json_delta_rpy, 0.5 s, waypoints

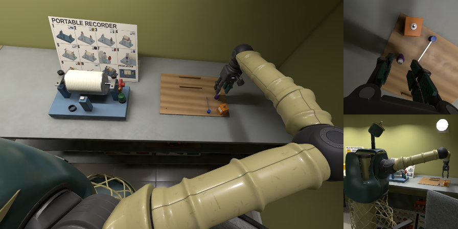R 793 -515 98, 0 0 -100, -45 89 0, 44. Base. Camera 156 -325 752, 51 4 -86, 27 -96 11

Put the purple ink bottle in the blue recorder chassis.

{"arm": {"position": {"x": 0.0, "y": -0.5, "z": -50.1}}}
